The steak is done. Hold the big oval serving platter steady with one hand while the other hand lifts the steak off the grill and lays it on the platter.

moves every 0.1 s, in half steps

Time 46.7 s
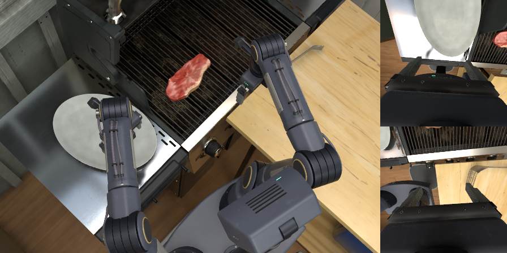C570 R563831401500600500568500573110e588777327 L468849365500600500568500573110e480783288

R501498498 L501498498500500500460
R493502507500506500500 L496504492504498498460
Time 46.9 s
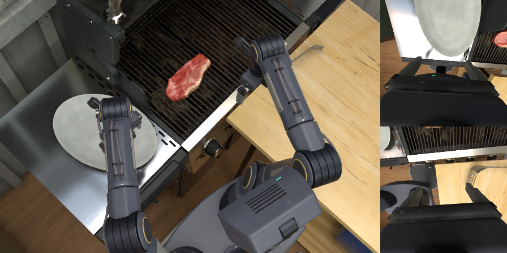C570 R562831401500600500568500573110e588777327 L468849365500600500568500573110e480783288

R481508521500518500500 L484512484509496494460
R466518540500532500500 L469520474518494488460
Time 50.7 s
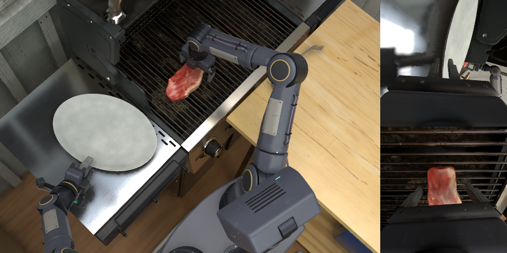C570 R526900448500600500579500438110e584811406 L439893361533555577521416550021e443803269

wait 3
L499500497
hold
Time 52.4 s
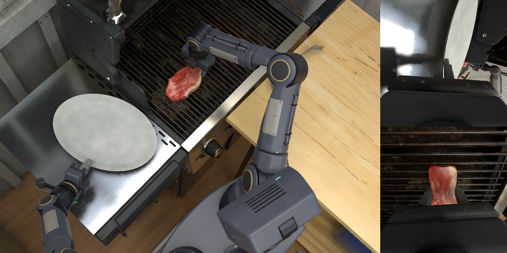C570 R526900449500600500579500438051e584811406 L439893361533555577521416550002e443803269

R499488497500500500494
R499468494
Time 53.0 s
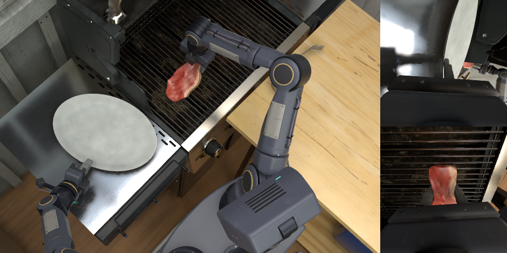C570 R524883445500600501579500438048e584803400 L439893361533555577521416550002e443803269

R478382454e500464464
R478384451e496466463
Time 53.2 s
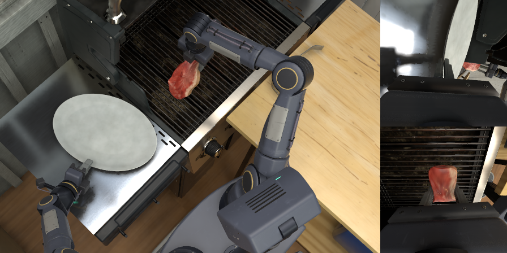C570 R521871440500600501579500438048e585799395 L439893361533555577521416550002e443803269

R478384451e492468466
R479382452e490474472
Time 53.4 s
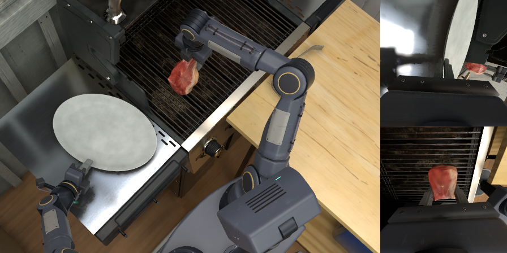C570 R519859435501600501579500438049e584795391 L439893361533555577521416550002e443803269

R481394461
R485410468
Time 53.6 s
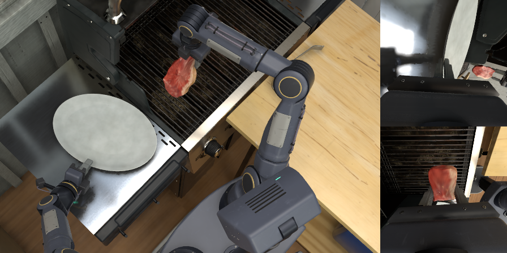C570 R517847431500600501579500438049e583793389 L439893361533555577521416550002e443803269

R493444481
R498476492
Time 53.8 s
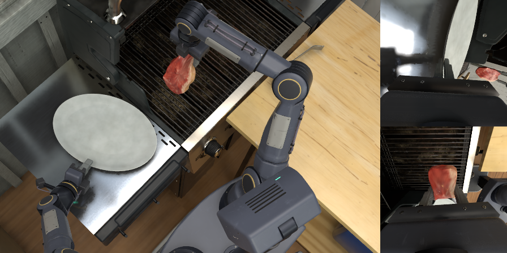C570 R516841429501600501579500438049e582792387 L438893361533555577521416550002e443803269

hold
R501498498
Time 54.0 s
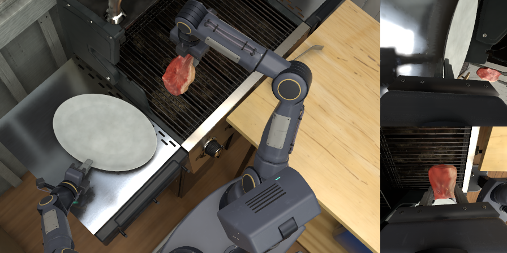C570 R516840429501600500579500438049e582792388 L438893361533555577521416550002e443803269

hold
R501496496499500502500
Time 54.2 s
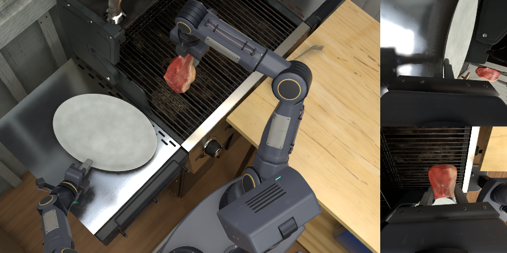C570 R516840429501600501579500438049e582792387 L438893361533555577521416550002e443803269

R496496488499496502500
R491492474500492500500
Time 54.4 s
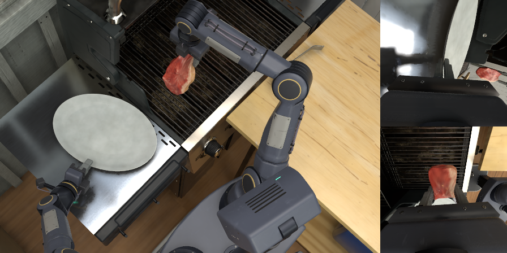C570 R516840428500600500579500439049e582791387 L438893361533555577521416550002e443803269

R483488454500482500500
R475486437500472500500
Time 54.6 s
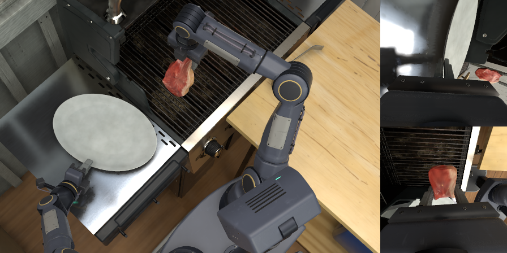C570 R514840424500600500583500444049e582791386 L438893361533555577521416550002e443803269

R470486429499464502500
R467486427499460502500e493498500
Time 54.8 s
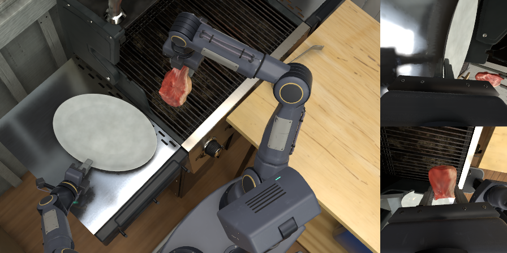C570 R510838417500600500589500455049e581789384 L438893361533555577521416550002e443803269

R464488428500454500500
R462490431498452499500
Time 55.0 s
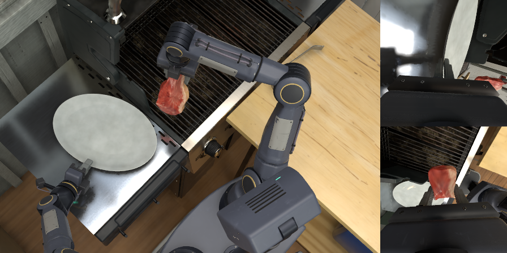C570 R507837409500600501596500471049e581789385 L438893361533555577521416550002e443803269

R458492433497448501500
R454494435499446502500
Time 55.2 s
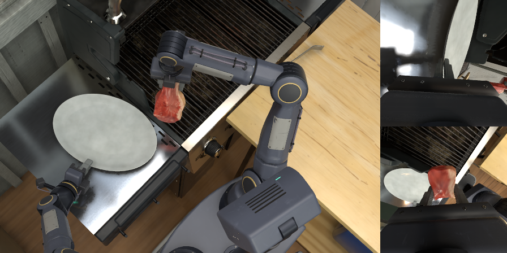C570 R502837402500600500599500489049e578790386 L438893361533555577521416550002e443803269

R450498438499446502500
R448502441500444500500e449520526
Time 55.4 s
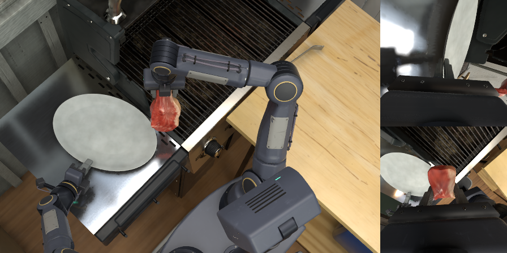C570 R497837395500600500600500510049e574791387 L438893361533555577521416550002e443803269

R445506446500442500500
R439512451497442501500
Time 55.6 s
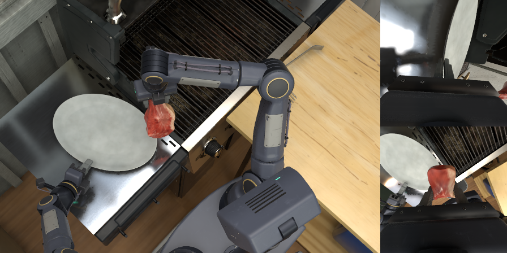C570 R491838390500600500595500531049e568793390 L438893361533555577521416550002e443803269

R436518459497444501500
R436526469500446500500
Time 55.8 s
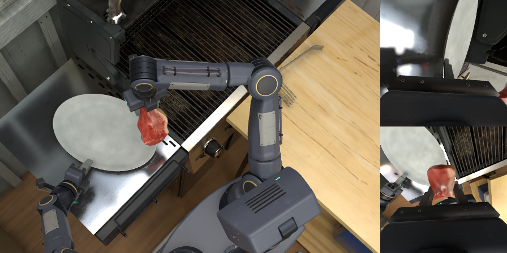C570 R484840386500600499587500550049e560796392 L438893361533555577521416550002e443803269

R437534475500446500500
R440542481499448502500e436540517
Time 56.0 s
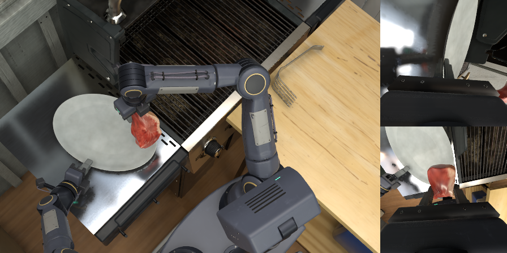C570 R477844383501600500575500566049e553799393 L438893361533555577521416550002e443803269

R448552487499452502500e444542518
R456560490500456500500e453540516
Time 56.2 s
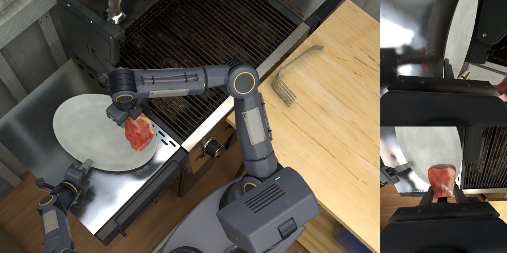C570 R471849382500600499562501578049e547804395 L438893361533554577521416550002e443803269

R463566494500462500500e458538515
R469568499500466500500e468538515
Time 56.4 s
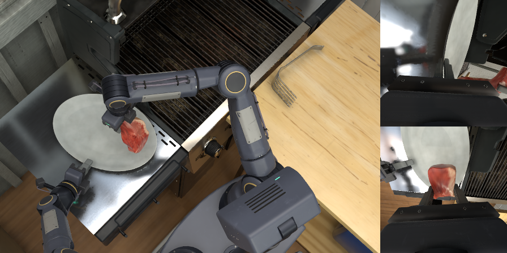C570 R467857381501600499550500587049e542808397 L438893361533554577521416550002e443803269

R473568504500476500500e471538514
R471568507500486500500e471540511
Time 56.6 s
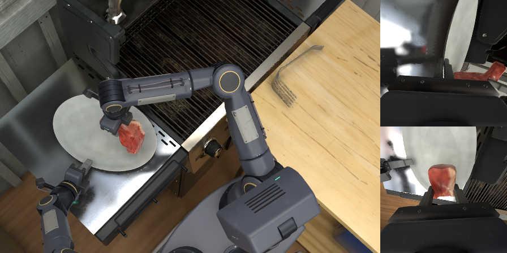C570 R463864381501600499541500591049e539812398 L438893361533554577521416550002e443803269

R466564511e468538508
R461560515e463540504
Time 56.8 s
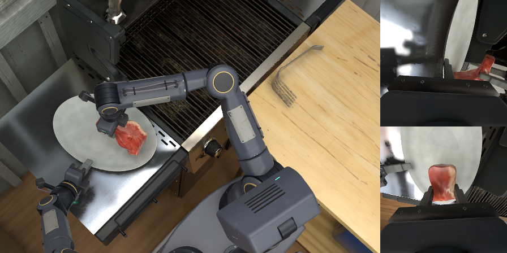C570 R460871383501600499538500592049e536816399 L438893361533554577521416550002e443803269

R456556519
R449554521
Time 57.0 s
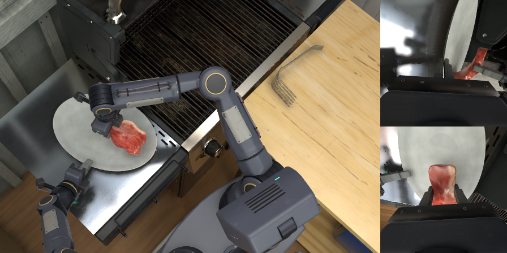C570 R455878385501600499538501592049e531820399 L438893361533554577521416550002e443803269

R447550522
R448544523
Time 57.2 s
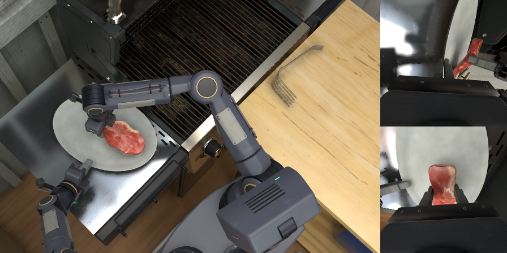C570 R449884387501600499539501592049e526825398 L438893361533554577521416550002e443803269

R456536519
R463534516
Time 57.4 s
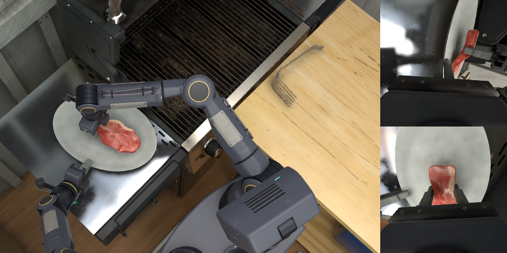C570 R444888389501600499539501592049e521828396 L438893361533554577521416550002e443803269

R469530513
R477526509501500503500
